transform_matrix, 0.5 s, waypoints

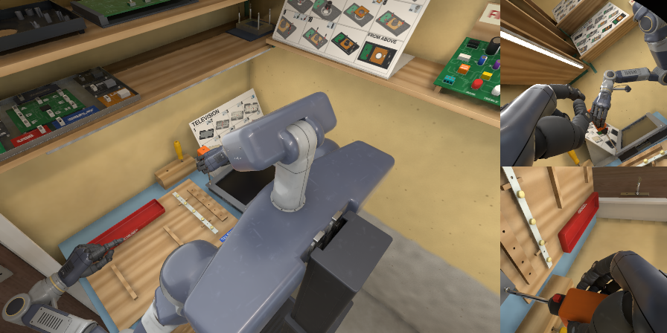R 539 -157 1008, 72 -5 -69, 0 100 -7, 36, tips 13 20 124, 21 71 125, 3 71 125, -13 70 121, -29 69 109. L 424 306 1044, 2 -84 -54, -1 54 -84, 0, tips 33 -78 95, 28 -109 122, 5 -40 64, -10 -37 59, -22 -38 55. Base. Camera -147 290 1828, 49 -50 -72, -72 -70 -1
right matrix: -0.691 0.003 0.723 0.539 -0.047 0.998 -0.048 -0.157 -0.722 -0.067 -0.689 1.008; gripper: 0.036; thumb: 0.013 0.020 0.124; index: 0.021 0.071 0.125; middle: 0.003 0.071 0.125; ring: -0.013 0.070 0.121; little: -0.029 0.069 0.109
left matrix: -1.000 -0.010 0.019 0.424 -0.021 0.542 -0.840 0.306 -0.002 -0.841 -0.542 1.044; gripper: 0.000; thumb: 0.033 -0.078 0.095; index: 0.028 -0.109 0.122; middle: 0.005 -0.040 0.064; ring: -0.010 -0.037 0.059; little: -0.022 -0.038 0.055
base: 0.000 0.000 0.000

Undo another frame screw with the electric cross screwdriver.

right matrix: -0.703 0.000 0.712 0.540 -0.050 0.998 -0.050 -0.158 -0.710 -0.071 -0.701 1.001; gripper: 0.021; thumb: 0.018 0.059 0.109; index: 0.020 0.051 0.119; middle: 0.004 0.061 0.122; ring: -0.012 0.066 0.120; little: -0.029 0.066 0.109
left matrix: -1.000 -0.010 0.019 0.425 -0.021 0.542 -0.840 0.306 -0.002 -0.840 -0.542 1.044; middle: 0.005 -0.040 0.065; little: -0.022 -0.037 0.055
